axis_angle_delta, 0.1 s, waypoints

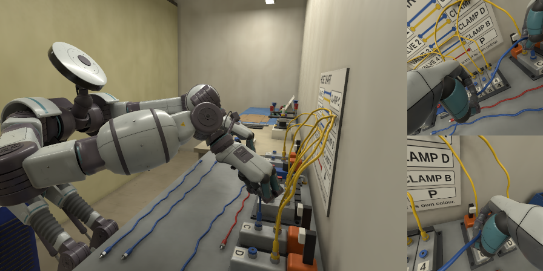R 989 -267 131, 24 34 -91, 82 -58 0, 0, tips 24 50 134, 29 64 136, 9 54 85. L 886 -52 147, 8 0 -100, -99 -7 -8, 0, tips 24 -47 134, 28 -66 136, 9 -56 78. Base. Camera 1027 -892 433, -30 93 -22, 95 32 1

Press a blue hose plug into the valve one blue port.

right position: 0.0 0.0 0.1; thumb: 0.1 0.7 -0.3; index: 0.0 -0.7 -0.4; middle: 0.0 0.0 -0.5
left position: 0.0 0.0 0.0; rotation: 0.95 -0.22 -0.21 0.4; thumb: 0.1 -0.8 -0.4; index: 0.2 0.7 -0.4; middle: 0.0 0.1 0.0
base: 0.0 0.0 0.0
